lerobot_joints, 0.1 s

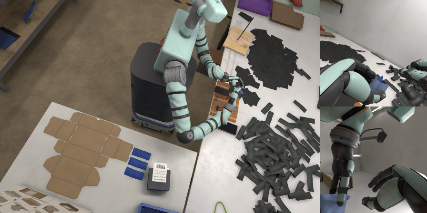R joints 40 62 -52 108 20 50 -12, 476 -96 980, 58 81 -12, -30 35 89, 22, tips 13 22 105, 18 57 105, 3 57 105. L joints 37 2 -51 114 -6 -110 163, 487 -54 933, 73 -54 -41, -60 -80 -2, 20, tips 13 -22 105, 18 -54 105, 4 -54 106. Torso joints 204. Base. Camera 89 -830 1992, -4 42 -91, 95 29 10
{"right_j1.pos": 40.0, "right_j2.pos": 62.3, "right_j3.pos": -52.0, "right_j4.pos": 108.5, "right_j5.pos": 20.0, "right_j6.pos": 49.8, "right_j7.pos": -11.8, "right_grip.pos": 27, "right_thumb_x.pos": 12.6, "right_thumb_y.pos": 22.5, "right_thumb_z.pos": 104.5, "right_index_x.pos": 17.7, "right_index_y.pos": 56.7, "right_index_z.pos": 105.5, "right_middle_x.pos": 3.2, "right_middle_y.pos": 56.7, "right_middle_z.pos": 105.0, "left_j1.pos": 37.0, "left_j2.pos": 1.8, "left_j3.pos": -51.1, "left_j4.pos": 113.7, "left_j5.pos": -5.8, "left_j6.pos": -110.4, "left_j7.pos": 163.1, "left_grip.pos": 24, "left_thumb_x.pos": 13.0, "left_thumb_y.pos": -22.2, "left_thumb_z.pos": 104.6, "left_index_x.pos": 17.7, "left_index_y.pos": -54.4, "left_index_z.pos": 105.3, "left_middle_x.pos": 3.6, "left_middle_y.pos": -54.3, "left_middle_z.pos": 105.5, "t1.pos": 203.8, "forward.pos": 0.0, "left.pos": 0.0, "turn_left.pos": 0.0}

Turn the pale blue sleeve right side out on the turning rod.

{"right_j1.pos": 40.0, "right_j2.pos": 62.3, "right_j3.pos": -52.1, "right_j4.pos": 108.5, "right_j5.pos": 20.0, "right_j6.pos": 49.8, "right_j7.pos": -11.8, "right_grip.pos": 27, "right_thumb_x.pos": 12.7, "right_thumb_y.pos": 22.2, "right_thumb_z.pos": 104.6, "right_index_x.pos": 17.7, "right_index_y.pos": 56.7, "right_index_z.pos": 105.5, "right_middle_x.pos": 3.9, "right_middle_y.pos": 56.7, "right_middle_z.pos": 105.0, "left_j1.pos": 37.0, "left_j2.pos": 1.8, "left_j3.pos": -51.1, "left_j4.pos": 113.7, "left_j5.pos": -5.8, "left_j6.pos": -110.3, "left_j7.pos": 163.1, "left_grip.pos": 12, "left_thumb_x.pos": 13.0, "left_thumb_y.pos": -27.3, "left_thumb_z.pos": 104.6, "left_index_x.pos": 17.7, "left_index_y.pos": -49.4, "left_index_z.pos": 105.3, "left_middle_x.pos": 3.6, "left_middle_y.pos": -48.2, "left_middle_z.pos": 105.5, "t1.pos": 203.8, "forward.pos": 0.0, "left.pos": 0.0, "turn_left.pos": 0.0}
